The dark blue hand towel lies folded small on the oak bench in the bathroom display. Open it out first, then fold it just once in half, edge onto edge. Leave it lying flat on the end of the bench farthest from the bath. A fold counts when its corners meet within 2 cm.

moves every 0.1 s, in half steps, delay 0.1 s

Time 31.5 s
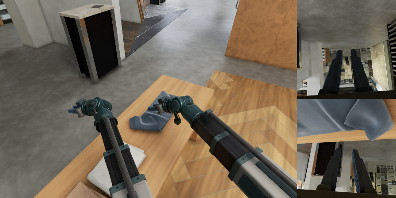C539 R503651422450561561422500437024e545613360 L406642407424546546448500415018e464613355

R555508554495470495500 L629514502494500493500
R556512556494472493500 L627516502494500491500
R556514558494474491500 L627518504496500491500
R554514558494480491500 L626518506495500489500
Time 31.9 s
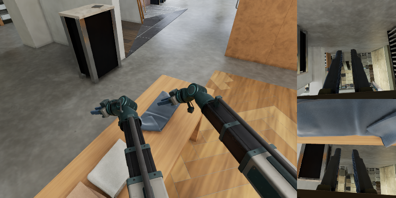C539 R513653432442564550435500424024e558613379 L430645407426551545448500415018e485613355

R555516562493484489500 L629518510493500489500
R553516561493488489500 L625518511493502489500
R553518561493494487500 L626520515493502489500
R551518559493498487500 L624520515493500487500
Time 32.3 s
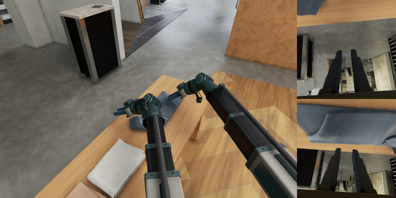C539 R526658446441571537447500415024e568613398 L460649409431558543447500415018e505613357

R551520561492500486500 L625522519493500487500
R547520560492500486500 L619520519493500487500
R543518555492500486500 L610520519493500487500
R540516550492500486500 L596518518493500489500
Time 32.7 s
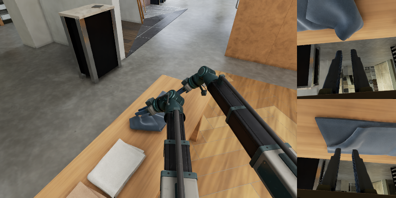C539 R537662459447579532448500415024e572613413 L486654413436566539447500415018e523613363

R531514541493500487500 L581514516495500489500
R522510529495500489500 L559510511496500493500
R516506521496500491500 L543506507497500495500
R509502510 L522502505
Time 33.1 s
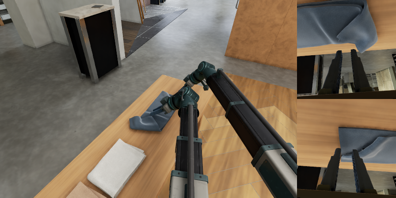C539 R543666467454584528448500415024e574613425 L502657416440571537448500415018e536613368

hold
hold
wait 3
L498498499
hold
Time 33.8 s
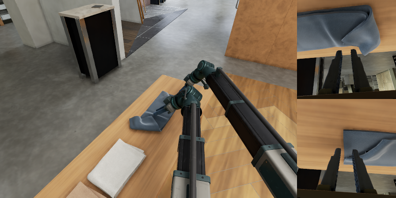C539 R545667469456586527448500415024e574613427 L506658417441573536448500415018e538613370

hold
hold
R499496496 L489498499499500498500
R496498493499502498500 L479502499499500496500
R493500489499502496500 L469510500496500493500
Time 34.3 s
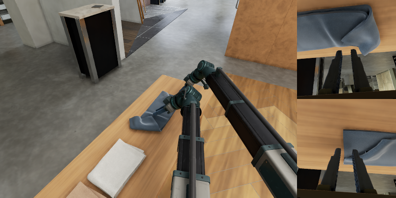C539 R545667469456586527448500415024e574613427 L505659417442573536448500415018e537613370

R490502486497500495500 L465516499493502487500
R490502486497500495500 L469520500492502484500
R490500486 L475522498492500484500
R493500489499500496500 L484518500492500486500
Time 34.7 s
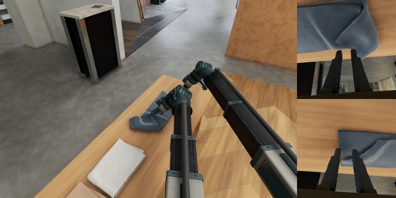C539 R543668467459588525447500415024e571613425 L498662417448579533447500415018e528613371

R496498493 L489512499493500487500
L496506499
hold
hold
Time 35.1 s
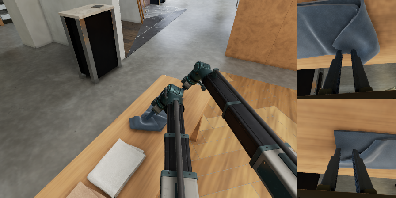C539 R542668465461588525447500415024e569612424 L496666417455585529447501415018e522612374

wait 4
R499498498 L499498498
R499500498 L499500498
R500502500 L500502500
R500502500 L500502500
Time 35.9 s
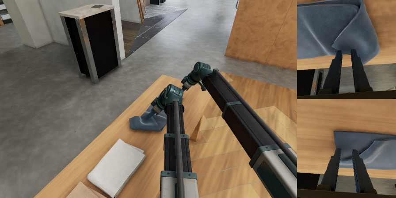C539 R542669465461588525447500415024e569613424 L496666417455585529447501415018e522613374

R500502500 L500504500
R499504498 L499504498
R499504498 L499504498
R499504498 L499506498
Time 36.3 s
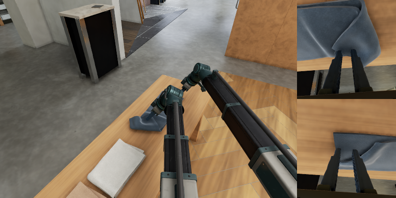C539 R542670465461588525447500415024e570614424 L496668417455585529447500415018e522614374

R500506500 L502506499
R502506499 L500506500
R502506499 L500506500
R499506498 L499506498
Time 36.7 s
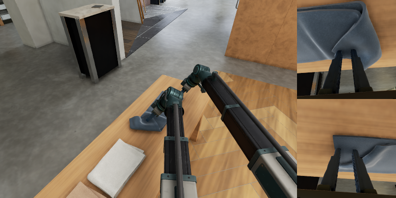C539 R542672465461588525447500415024e570616424 L496670417455584529447500415018e522616374

R499506498 L499508498
R499506498 L499506498
R500506500 L500506500
R500506500 L500506500
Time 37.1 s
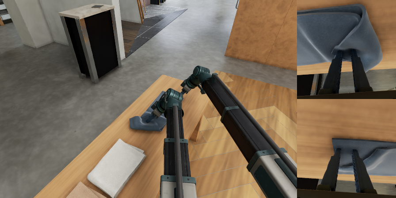C539 R542674465460588525447500415024e570618424 L496672417455584529447501415018e522618374

R500496500e500500500 L500496500e500500500
hold
hold
hold
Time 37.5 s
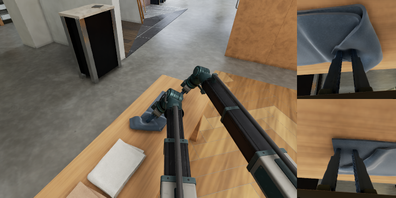C539 R542674465460588525447500415024e570619424 L496672417455584529447501415018e522619374

L499498498
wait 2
R499498498499500498490 L500500500499500498494
R499500498 L499500498
R499498496499500498490 L499500496498500499491
R497498495500500500491 L497500497
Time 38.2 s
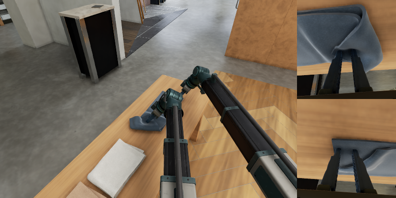C539 R542675465461589525447501415019e569619424 L496672417455585529447501415018e522619374

R496498493498500501493 L497498495500500500494
R494498493498500501493 L497498495
R494498491 L496498493
R494498491 L496500493
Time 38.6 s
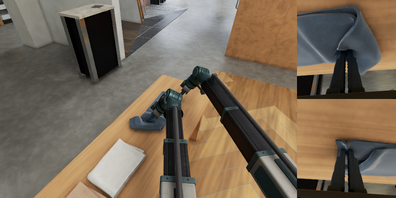C539 R542675464461589524447500415005e569619424 L495672416455585528447500415004e522619373

R496498491
R496498493 L497498495
hold
R497498495
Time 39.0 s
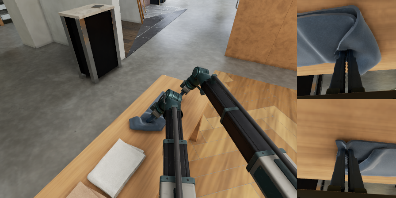C539 R541675463461589525447500415005e568619422 L495672415455585528447500415004e521619372

hold
hold
hold
R497496497 L499496496
R497484497e496486501 L499486496e498486501
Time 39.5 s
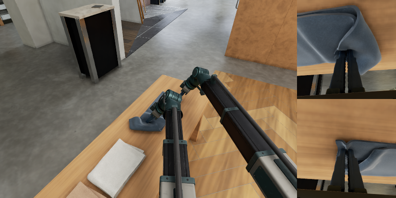C539 R541675463461589525447500415005e568619422 L495672415455585528447500415004e521619372

R497468497e496472501 L499470498e498472501
R498456499e498460501 L499456498e499460502
R499458498e498462501 L499458498e501462502
R499472498e500476500 L500472500e501476502
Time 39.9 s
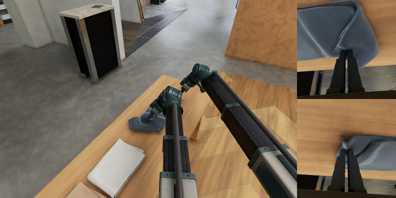C539 R540669463461589524447500415005e568614422 L494666415455585528447500415004e521614372

hold
R500496500
hold
hold
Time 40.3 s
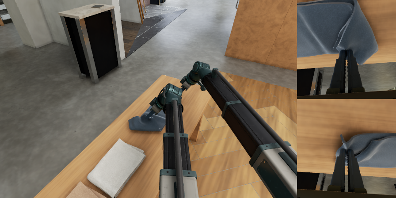C539 R540667463461589524447500415005e568611422 L495665415455585528447500415004e521611372

R500494500 L499496498
R496488501503500505500 L495490497503500505500
R493480504509500512500 L491482498507500511500
R486468510513500519500 L485472498511500518500
R481456513518500528500 L476460496514500523500
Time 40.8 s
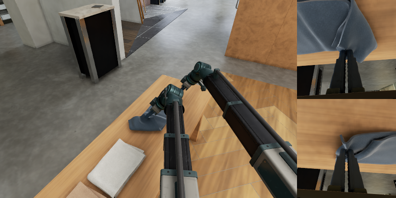C539 R540666463457586527447500415005e569611421 L494663415452583530447500415004e522611371

R470438520522500538500 L465444493519500532500
R463422524526500543500 L457428493522498538500
R458414530528500542500 L453420494525498539500
R458410530528500542500 L453416494525500539500
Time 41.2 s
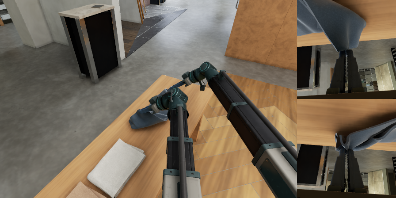C539 R533652468436566540447500415005e575611418 L486651414434563540448500415004e524611364

R458410530525500541500 L452414492524500537500
R458408530525500539500 L454414491524500537500
R457408532522500538495 L454412489522500538500
R456408530522500538500 L455410487522500536500
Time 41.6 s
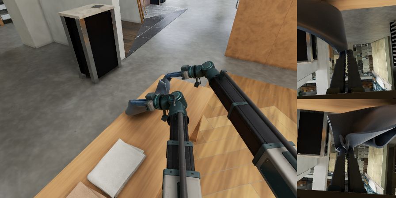C539 R524635474421538549447500415004e576611418 L476634413421537549447500415004e523611357

R456408530522500536500 L455410485522500536500
R456408530522500536500 L455410485521500534500
R454410531521500534500 L456410489521500534500
R454412529521500532500 L459414494521500532500
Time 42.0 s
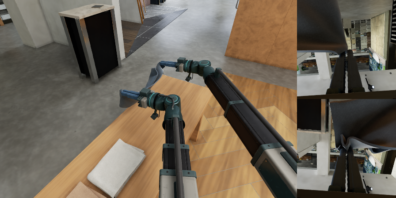C539 R515617481415510552447500415003e571611422 L467617410415509553447500415004e519611352

R455420526518500530500 L462422504518500528500
R459430523517500525500 L466434511515498525500
R464446520513500519500 L469448514511498520500
R472458518510500516500 L473460515510500514500
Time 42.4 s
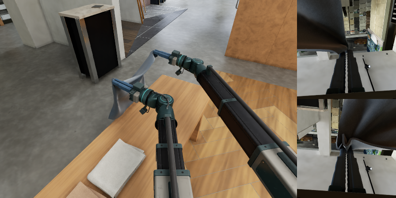C539 R507605486415489552447500415003e563611428 L460604411415489552448500415004e513611353

R480470511507500511500 L480472511506500509500
R487480505504500507500 L487482505503500505500
L496488501503500503500
R498492499
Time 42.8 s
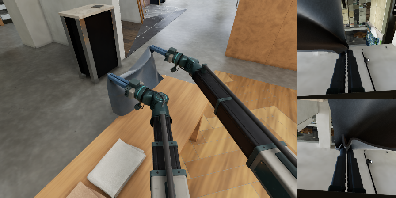C539 R502599490417480551447500415003e559611432 L455599414417480551448500415004e509611356

hold
L499498498
hold
hold
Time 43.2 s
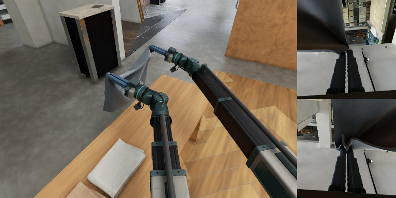C539 R502598489417479551448500415003e558611432 L455598414417479551448500415004e508611356

hold
hold
hold
hold
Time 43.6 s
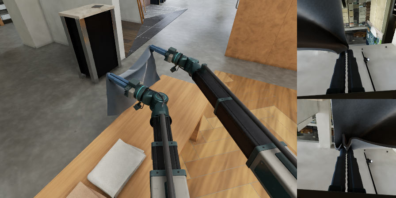C539 R502599489417479551448500415003e558611432 L455599414417480551448500415004e508611356

hold
hold
hold
hold
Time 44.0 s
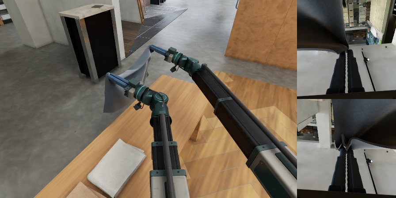C539 R502599489417479551448500415003e558611432 L455599414417480551448500415004e508611356

hold
hold
hold
hold
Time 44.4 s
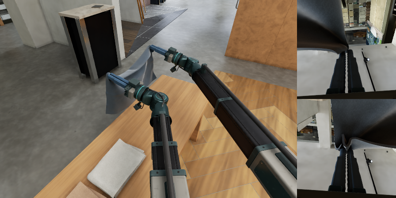C539 R502599489417479551448500415003e558611432 L455599414417480551448500415004e508611356

hold
hold
hold
hold
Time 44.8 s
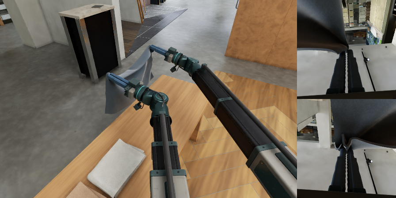C539 R502599489417479551448500415003e558611432 L455599414417480551448500415004e508611356

hold
hold
hold
hold
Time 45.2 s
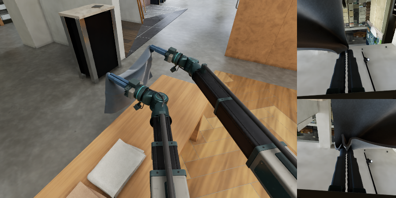C539 R502599489417479551448500415003e558611432 L455599414417480551448500415004e508611356

hold
hold
hold
hold
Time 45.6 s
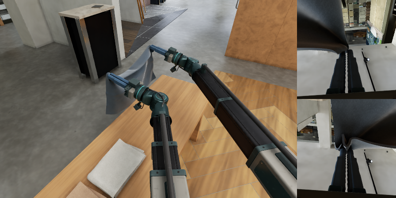C539 R502599489417479551448500415003e558611432 L455599414417480551448500415004e508611356

hold
hold
hold
hold
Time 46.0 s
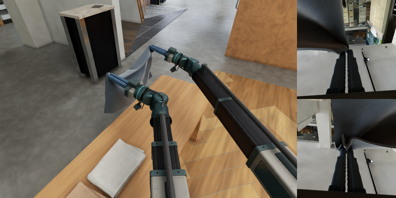C539 R502599489417479551448500415003e558611432 L455599414417480551448500415004e508611356

hold
hold
hold
hold
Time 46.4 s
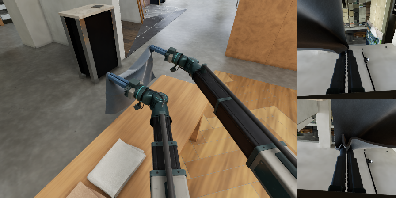C539 R502599489417479551448500415003e558611432 L455599414417480551448500415004e508611356

hold
hold
hold
hold
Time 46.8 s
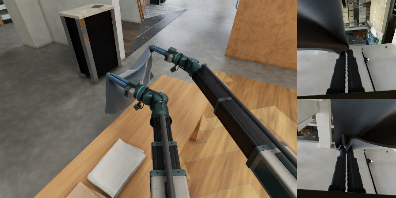C539 R502599489417479551448500415003e558611432 L455599414417480551448500415004e508611356

hold
hold
hold
hold
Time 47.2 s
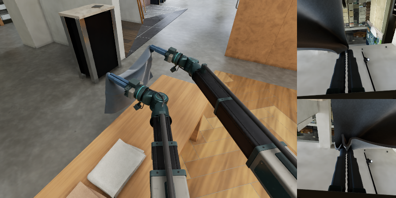C539 R502599489417479551448500415003e558611432 L455599414417480551448500415004e508611356

hold
hold
hold
hold
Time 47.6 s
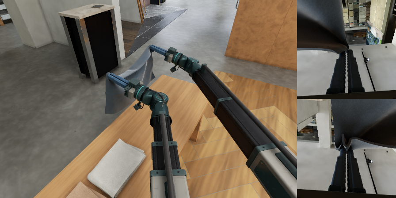C539 R502599489417479551448500415003e558611432 L455599414417480551448500415004e508611356

hold
hold
hold
hold
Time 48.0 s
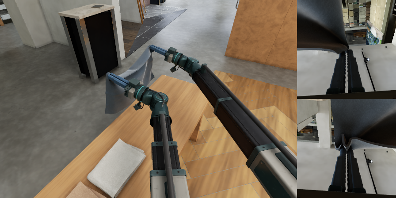C539 R502599489417479551448500415003e558611432 L455599414417480551448500415004e508611356

hold
hold
hold
hold
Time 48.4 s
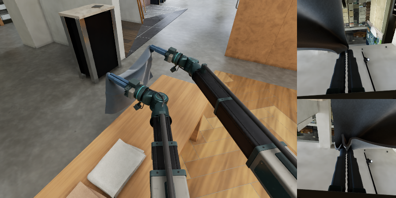C539 R502599489417479551448500415003e558611432 L455599414417480551448500415004e508611356

hold
R507500496499500498500 L505502495498500499500
R513508493497500495500 L512510491497500495500
R526520487496500491500 L522520482494502491500
R535530483492500486500 L531530475493502487500
R550542477489500482500 L541542467489500482500
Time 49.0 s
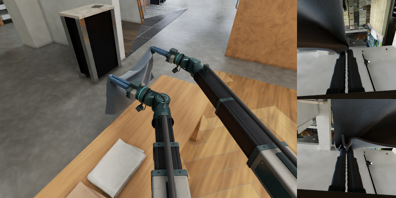C539 R505601488416483552448500415003e561611431 L458601412416484552447500415004e511611354

R558554470486500477500 L552556462486500477500
R565560462485500475500 L561562457485500475500
R566564460485500473500 L565562454485500473500
R568566459485500473500 L565566456483500474500
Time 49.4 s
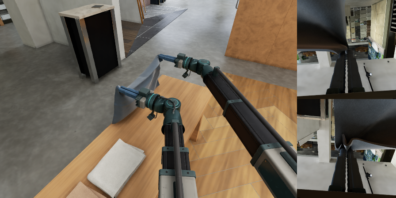C539 R516612482415501553447500415003e572611424 L468612404415501553447500415004e519611346

R566570460482500472500 L563570457482500472500
R562572461482500470500 L560572460482498470500
R561576463481500468500 L560576462481498468500
R559578464481500466500 L559578464479500466500
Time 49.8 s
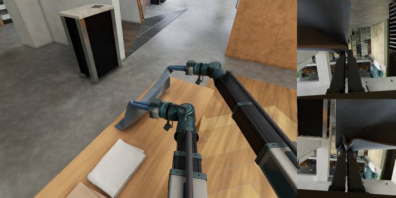C539 R530626474417524551447500415003e583611417 L481626395418524551447500415004e529611338

R557578464478500464500 L556578463479500466500
R561578463478500464500 L558578462478500464500
R561576463478500464500 L558576462478500464500
R560576462477500460500 L562576461476500463500
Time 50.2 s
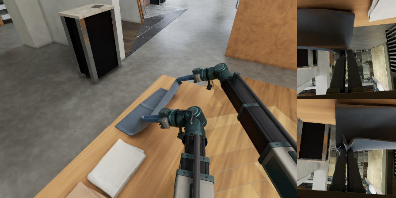C539 R542642467426550546447500415003e589611413 L494643388426550545447500415004e534611335

R560574462477500460500 L562574461475500461500
R562568461475500461500 L560568462475500461500
R561560463476500463500 L558560462477500460500
R553548467481500466500 L553550465479500466500
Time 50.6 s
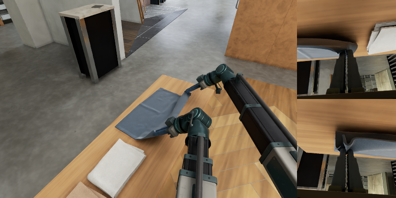C539 R555658459443575535448500415003e590611411 L507658380443575535447499415004e536611334

R546538471484500469500 L546538469482500472500
R535526476486500479500 L535526476486500479500
R526516483490500484500 L526516483492500484500
R516506490 L514508490496500491500
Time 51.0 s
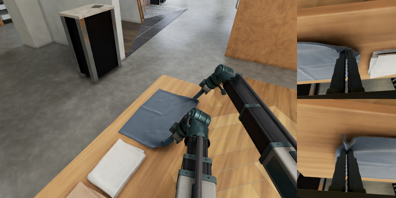C539 R565667453460588525448500415003e590611412 L516667374460588524447500415004e535611334

L505500495
hold
hold
hold
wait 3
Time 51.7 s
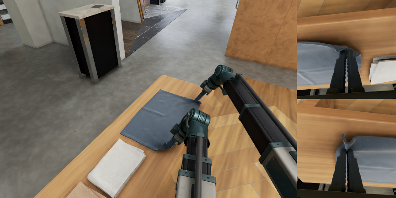C539 R567668451463590523448500415003e590611412 L518668373464590523447500415004e535611334

hold
R500496500500500500540 L499498496499500498533
R502496501500500500540 L500500492497500497500
R505494505502500499540 L499502488497500495500
R507494504502500501536 L500504484496500493500
R507494504 L500502485496500493500
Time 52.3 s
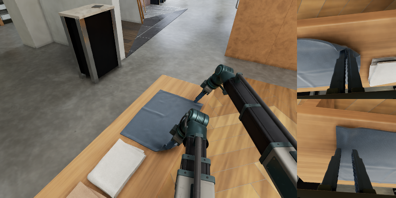C539 R568668452463590523448501415029e590611412 L518669371466592521447500415004e534611333

R504494501501500504500 L501502487
R497484497507500511500 L501500489
R490474486511500518500 L503498487
R477466469514500521500 L507496478
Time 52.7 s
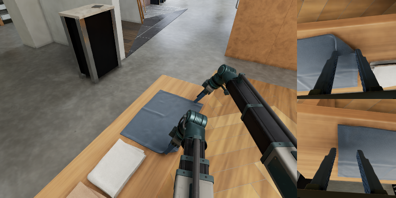C539 R568667453460588525448500415044e593611411 L518669369469593519447500415037e532611332

R463464452514500521500 L506496469
R450474435510500514500 L504496468501500502500
R442488420 L501496473503500503500
R438496413 L499490482506500507500
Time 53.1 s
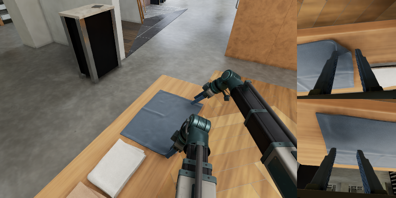C539 R560661441448579532448501415044e593611398 L519669363468593520447500415037e533611327

R440498412 L497484488507500513500
R443502416497500497500 L494476493511500518500
R446508421494500493500 L494470493514500523500
R456516433493500487500 L495468495514500523500
